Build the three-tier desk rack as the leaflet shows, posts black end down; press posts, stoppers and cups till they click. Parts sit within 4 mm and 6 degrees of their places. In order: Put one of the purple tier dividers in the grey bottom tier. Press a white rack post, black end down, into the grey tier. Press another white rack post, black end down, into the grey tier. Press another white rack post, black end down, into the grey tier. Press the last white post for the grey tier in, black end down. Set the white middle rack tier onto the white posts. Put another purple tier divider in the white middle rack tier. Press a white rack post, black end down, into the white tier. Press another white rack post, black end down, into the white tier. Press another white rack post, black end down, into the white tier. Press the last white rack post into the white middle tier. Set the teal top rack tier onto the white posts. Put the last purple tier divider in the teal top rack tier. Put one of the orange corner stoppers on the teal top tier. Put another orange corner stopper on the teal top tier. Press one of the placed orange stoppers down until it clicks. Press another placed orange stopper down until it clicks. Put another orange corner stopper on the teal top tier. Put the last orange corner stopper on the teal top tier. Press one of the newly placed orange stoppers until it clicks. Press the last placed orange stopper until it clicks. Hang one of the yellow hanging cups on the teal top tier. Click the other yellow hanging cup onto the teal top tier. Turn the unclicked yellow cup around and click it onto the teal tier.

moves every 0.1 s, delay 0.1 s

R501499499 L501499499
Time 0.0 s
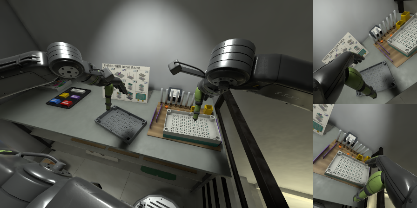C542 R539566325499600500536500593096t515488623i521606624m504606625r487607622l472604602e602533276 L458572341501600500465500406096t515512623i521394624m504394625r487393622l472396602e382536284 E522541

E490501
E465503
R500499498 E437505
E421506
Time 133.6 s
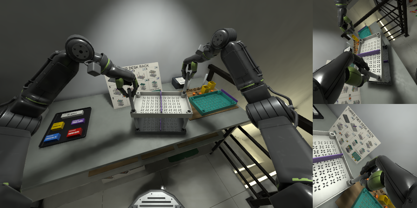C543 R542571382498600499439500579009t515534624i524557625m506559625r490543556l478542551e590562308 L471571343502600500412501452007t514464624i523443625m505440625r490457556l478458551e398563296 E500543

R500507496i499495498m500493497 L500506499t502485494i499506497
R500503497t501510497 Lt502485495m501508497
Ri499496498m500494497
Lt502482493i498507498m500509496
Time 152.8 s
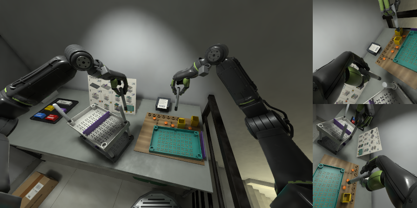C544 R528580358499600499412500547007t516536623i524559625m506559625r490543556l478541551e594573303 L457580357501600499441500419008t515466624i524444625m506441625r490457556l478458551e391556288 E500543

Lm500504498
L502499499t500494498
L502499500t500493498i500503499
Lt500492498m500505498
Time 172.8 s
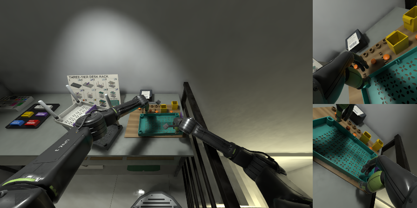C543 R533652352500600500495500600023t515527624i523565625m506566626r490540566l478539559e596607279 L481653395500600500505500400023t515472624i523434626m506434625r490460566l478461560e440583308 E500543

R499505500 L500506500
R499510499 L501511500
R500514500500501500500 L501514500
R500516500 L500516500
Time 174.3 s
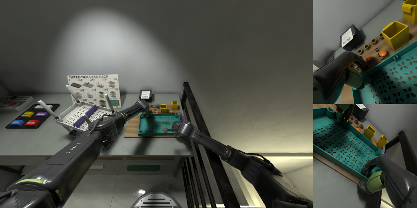C543 R533663352499600500496500600023t515527624i523565625m506566626r490540566l478539559e594609278 L481663396500600500505500400023t515472624i523434626m506434625r490460566l478461560e450587306 E500543

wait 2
Rt500504500i500496500m500495499 Lt500495500i500506500m500505500
hold
Rt500504500i500496500m500495500 Lt500495500i500506500m500505500
Rt500504500i500496500m500496500 Lt500496500i500506500m500505500
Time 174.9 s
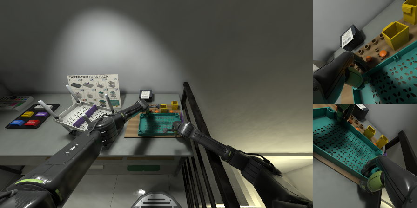C543 R533663352499600500496500600016t515531624i523562625m506562625r490540566l478539559e594609278 L481663396500600500505500400014t515468624i524439626m506439625r490460566l478461560e450587306 E500543

Ri500496500m500496500 Lt500496500i500506500m500505500
Rt500503500i500496500m500495500 Lt500496500i500506500m500506500
Rt500504500i500495500m500496500 Lt500496500i500506500m500506500
Ri500495500m500496500 Lt500501500m500506500
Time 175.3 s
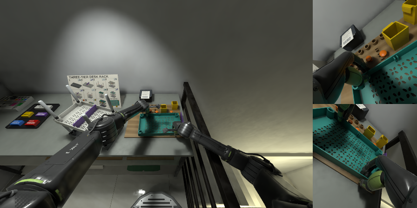C543 R533663352499600500496500600007t515534624i523557625m506556625r490540566l478539559e594609278 L481663396500600500505500400003t515464624i524446626m506445626r490460566l478461560e450587306 E500543

Rt500504500i500495500m500495500 Lt500497499i499503499m500501499
Rt500504500i500495500 Lt501491497i499504498m500502498r500500498l501500498
Rt499500500i500499500m501500500 Lt502485495i499505497m500503497r500500497
Rt500505498i499498498m500498498r500500499 Li499505497m500504497l501499497
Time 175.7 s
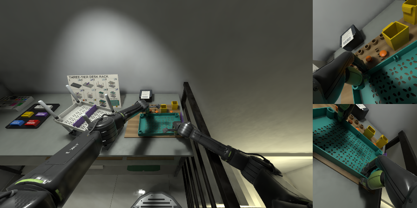C543 R533662352499600500496500600000t515537625i524553626m506553626r490540566l478539559e594609278 L481663396500600500506500400000t515462624i524448626m506448625r490460565l479461559e450587306 E500543

Rt501511496i499496498m500496497r500500497l501501498 Lt501487495i498507497m499506497r500500497
Rt501514495i499494497m499494497 Lr500500497l501500498
R499497499m499494497r500500497l501501497 L498495498t501488496r500500497l500500498
R499492499i498493498m499493497r500500497 L498491497r500500497l500500498
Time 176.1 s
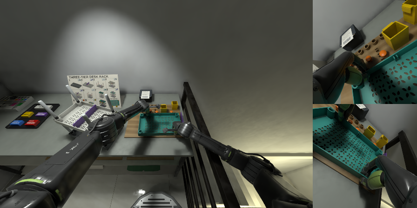C543 R533663352500600500496500600000t516539624i524552625m506553625r490540564l479540557e594609278 L481663396500600500505500400000t515461623i524448625m506448625r490460561l479460556e449587306 E500543

R500483499i498493498r500500497l500500498 L499483497
R501473499r500500497l500500498 L500473498r500499497l500499498
R500464499r500500497l500500498 L500463499
R499456499 L499455499
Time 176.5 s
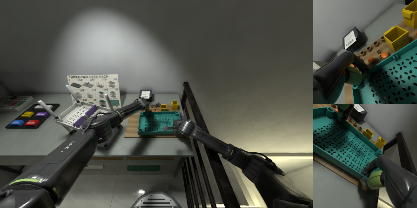C543 R533654352499600500496500600000t515539624i523552625m506552625r490540560l479540555e596607280 L481654396500600501506501400000t515462624i524448625m506448624r491459558l479460553e442583308 E500543

R499451499m500494497r500501497l500501498 L499451498r499499499l500499498e483476507
R498450498 L499449497
R498450498 L499448497
R499450499r499501499l500501498e500481518 L499449498499501499500r500499499
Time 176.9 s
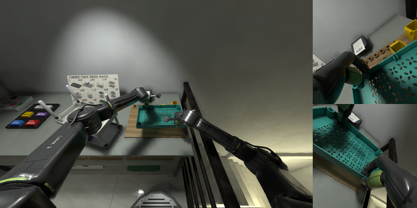C543 R533634352499600500496500600000t515539624i523552625m507552625r490541557l479541552e597601285 L481634395500600501506501400000t515461624i524448625m506448625r490458557l478458551e434573310 E500543

R498449497e498479519 L499449497
R496448493e495480519 L497449493
R492449487r500501499 L494449489
R487450481499501500500 L489451483500501500500
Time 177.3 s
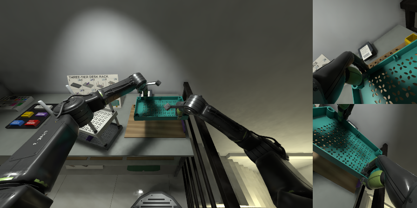C544 R532612350499600500496500600000t515539624i523552625m507552625r490542557l478542551e596592293 L480612393501600501505501400000t515461624i524448625m506448624r490458556l478458551e428564311 E500543

R486455480e487479521 L487450479e478476496
R488464483e495472518 L486449477499501500500e479474495
R491471486500501500500e500468515 L487450476499501500500
R492474487e501466513 L487453477499502500500
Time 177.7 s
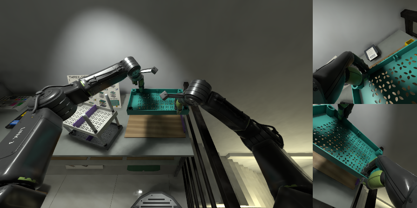C543 R527594342500600500497500600000t515538624i523552625m507552625r490542556l478542551e594581300 L475590385501600501504501400000t515461624i524448625m506448624r490458556l478458551e418553308 E500543

R490471484e499461513 L489460480
R488463480499501500500e496453514 L492471486
R488463481t503513496i499495498r500501500e493454512 L495483492
R490472486500501500500e496462507 L497493496
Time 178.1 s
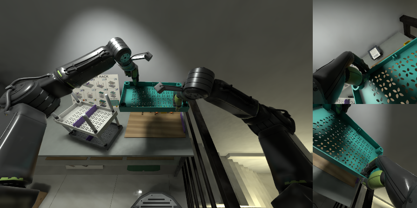C543 R523581335500600500499500600000t515538624i523551625m507552625r490542556l478542550e593563306 L470576378501600500502500400000t515462624i524448625m506449624r490458556l478458551e413548306 E500543

R494484492e498477503 L499498498
R498492496
R500498498499500500500
R500499499
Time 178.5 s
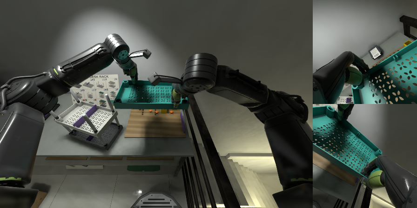C543 R521575332500600500499500600000t516539624i524552625m507552625r490543556l478542551e592557307 L470575378501600500502500400000t515462624i524448625m506448624r490458556l478458551e413548306 E500543

Lt500487495r500499500
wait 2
L501499499
hold
L501499499
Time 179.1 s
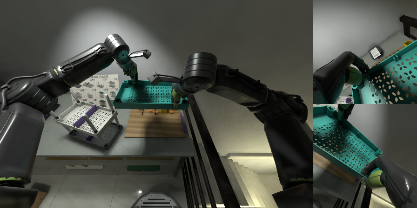C543 R521575332500600499499501600000t516539624i524552625m507552625r490543556l478542551e592557307 L470575378501600500502500400000t514461624i524448625m506448625r490457556l478458551e413548306 E500543

hold
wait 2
B500503499
B499508497
B498515495
